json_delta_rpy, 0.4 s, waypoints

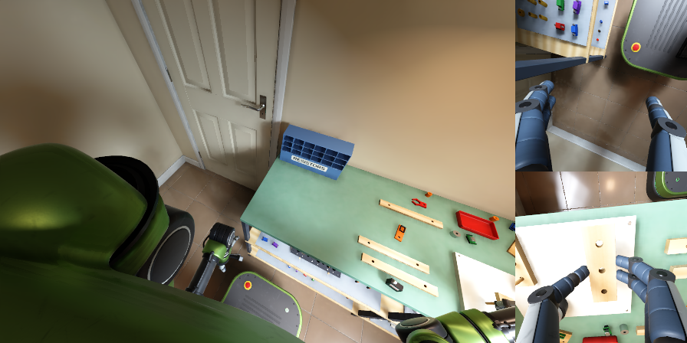R 433 -678 887, 0 0 -100, -1 100 0, 34, tips 0 -25 144, 12 27 146, -12 27 146. L 204 239 705, 26 4 -97, -95 -15 -26, 126, tips 0 75 145, 12 -74 147, -12 -74 147. Base. Camera 97 33 1578, 54 28 -79, 46 -89 0

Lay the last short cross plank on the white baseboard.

{"right": {"position": {"x": -1.0, "y": -0.9, "z": -6.7}, "rotation": {"roll": -0.3, "pitch": 0.6, "yaw": -0.5}, "grip": 0.15, "thumb": {"thumb_x": 0.0, "thumb_y": 17.0, "thumb_z": -5.5}, "index": {"index_x": 0.0, "index_y": -15.0, "index_z": -4.0}, "middle": {"middle_x": 0.0, "middle_y": -15.0, "middle_z": -4.0}}, "left": {"position": {"x": 0.0, "y": 0.1, "z": -0.1}}}
